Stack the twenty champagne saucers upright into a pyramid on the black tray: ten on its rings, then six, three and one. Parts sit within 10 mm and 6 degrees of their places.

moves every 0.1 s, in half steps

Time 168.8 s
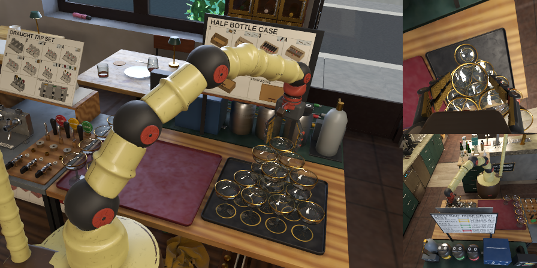C533 R588679519499600499583500445100e508582455

R473452508
R452458510500504500500
R431466509500506500500
R417474507500506500500
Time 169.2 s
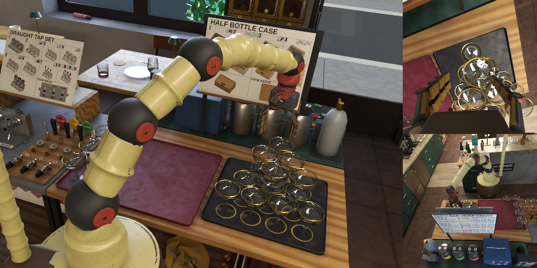C533 R581671521500600499582500443104e502575454

R405484502500508500500
R395492498500510500500
R391496494501510501500
R388500494500510503500
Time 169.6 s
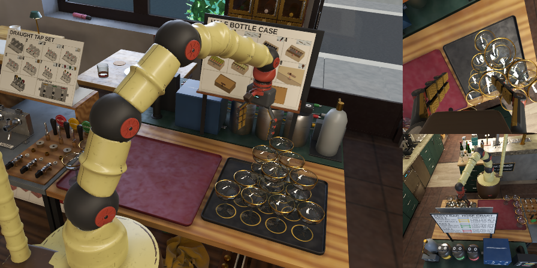C533 R558669521501600500578499437110e488565449

R387506492500510503500
R385512491499512501500
R385516488499512501500
R386516487501512501500
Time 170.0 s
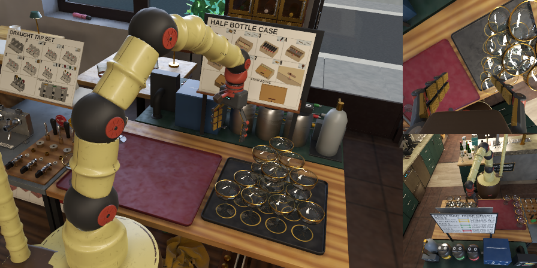C533 R534672519501600499572499431110e475559443

R386520487501510501500
R386522487500510503500
R388524488500512503500
R389524489500512503500
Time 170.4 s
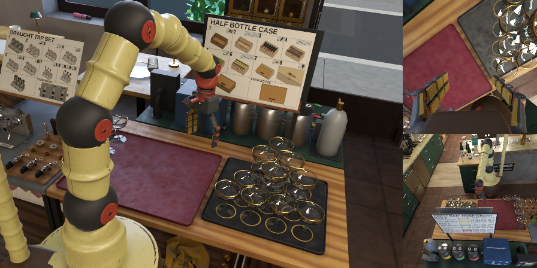C533 R510677516501600499566499425110e464555438

R389524487500512503500
R389524487500512503500
R389526487500512503500
R391526488501510501500
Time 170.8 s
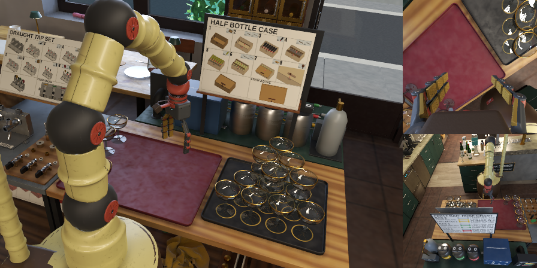C533 R487683514500600499559499419110e455553434

R389528487501510501500
R389526487500512503500
R389526487500512503500
R391526488500510503500
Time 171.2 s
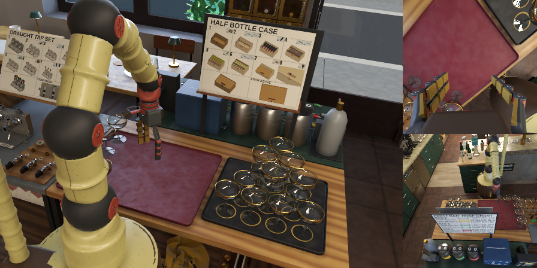C533 R463689511501600499551499414110e449553431

R392526487500510503500
R393526488500512503500
R395526486500512503500
R398524489502510504500
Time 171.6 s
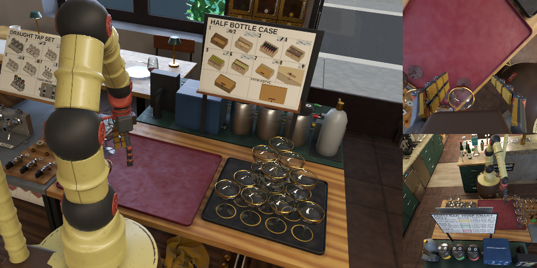C533 R440695508502600499544498410110e442554432

R406522489502508504500
R416518490500508503500
R432516491500508503500
R449512493500506503500
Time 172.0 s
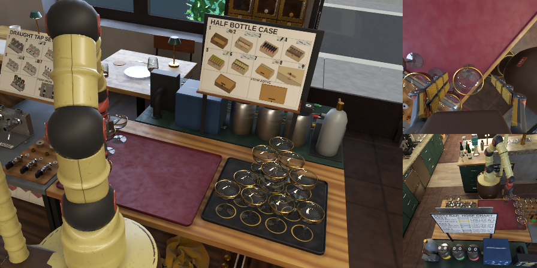C533 R424699506502600499539498408110e437555435

R474504495
R493498499
hold
hold
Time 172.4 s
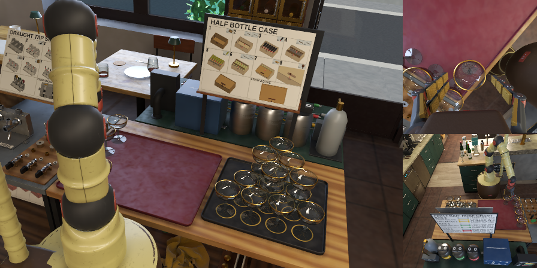C533 R419701506501600499537499407110e436556436

hold
hold
R503498500
R506498500
hold
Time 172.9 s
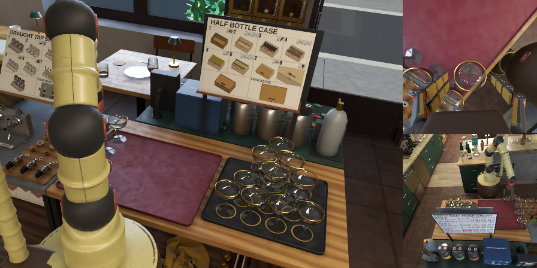C533 R419701506501600499537499407110e436556436

hold
hold
R501510499
R504524498501502501490
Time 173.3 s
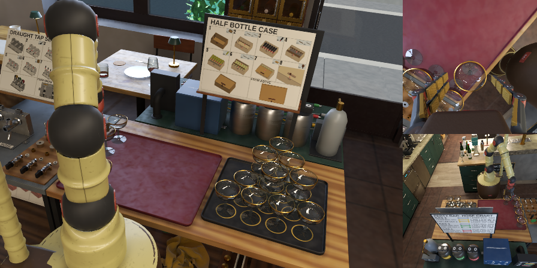C533 R419702506501600499537499407110e436556437

R506526497
R503516497500500500479
R501508496
hold
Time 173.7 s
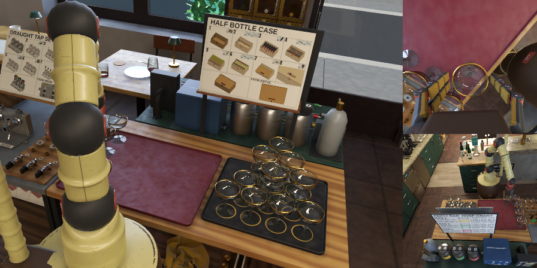C533 R420707506500600499537499407102e435558440

hold
R501498499501500501489
hold
hold
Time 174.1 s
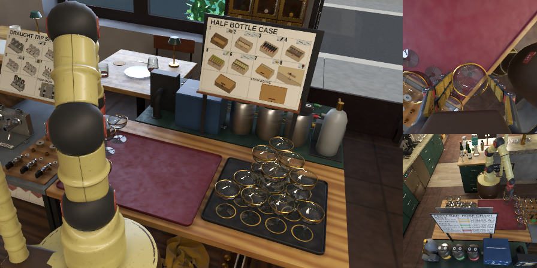C533 R420707506500600499537499407090e435558440

R501498499
hold
hold
R517480497
R534460493
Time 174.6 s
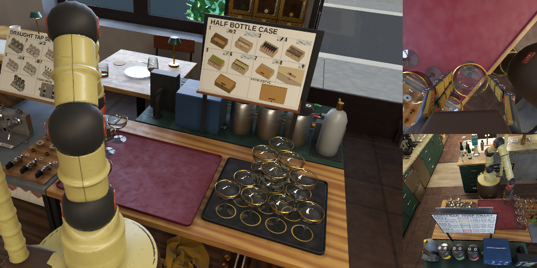C533 R421706506500600499537499407089e436558439

R555446488
R570446484
R586448484
R596452483
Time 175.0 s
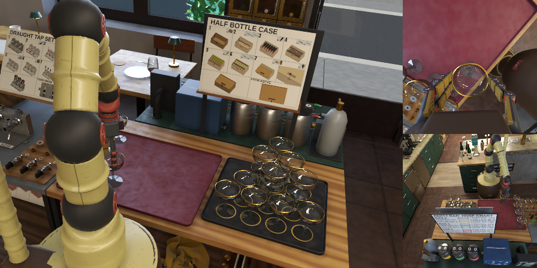C533 R434695504499600500537500407089e442553429

R604458482
R608460481
R610460479
R610462479
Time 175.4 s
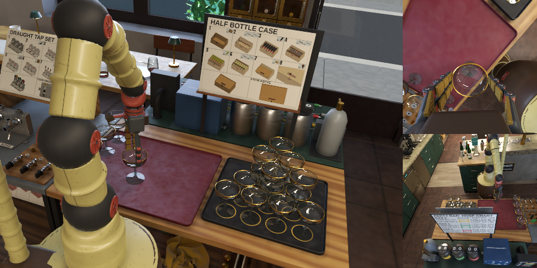C533 R456687501498600500537501407089e446551421

R611462481498500496500
R614464481
R614466481
R613466479
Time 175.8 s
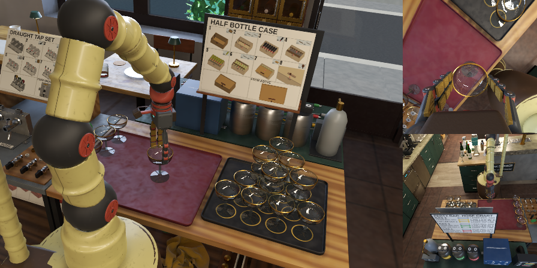C533 R480680497499600500537500407089e450549418

R613466479
R613468479
R613472479
R614474481
